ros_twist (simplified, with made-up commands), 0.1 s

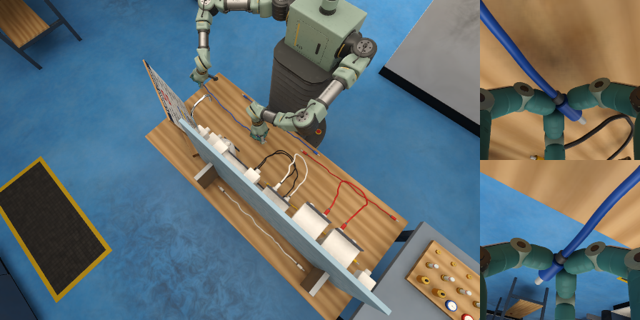R 453 -481 81, 7 -36 -93, 100 0 7, 9, tips 0 -15 132, 9 7 131, -5 9 131. L 466 53 33, 7 29 -96, -100 1 -7, 9, tips 0 15 132, 9 -8 130, -5 -9 130. Base. Camera 906 400 1301, -20 -26 -94, -69 72 -5

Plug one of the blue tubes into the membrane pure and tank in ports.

right_twist: {linear: {x: 0.000, y: 0.000, z: 0.000}, angular: {x: 0.00, y: 0.00, z: 0.00}}
right_gripper: {position: 0.000}
right_thumb: {thumb_x: 0.000, thumb_y: 0.000, thumb_z: 0.000}
right_index: {index_x: 0.000, index_y: 0.000, index_z: 0.000}
right_middle: {middle_x: 0.000, middle_y: 0.000, middle_z: 0.000}
left_twist: {linear: {x: 0.000, y: 0.000, z: 0.000}, angular: {x: 0.00, y: 0.00, z: 0.00}}
left_gripper: {position: 0.000}
left_thumb: {thumb_x: 0.000, thumb_y: 0.000, thumb_z: 0.000}
left_index: {index_x: 0.000, index_y: 0.000, index_z: 0.000}
left_middle: {middle_x: 0.000, middle_y: 0.000, middle_z: 0.000}
cmd_vel: {linear: {x: 0.000, y: 0.000}, angular: {z: 0.00}}
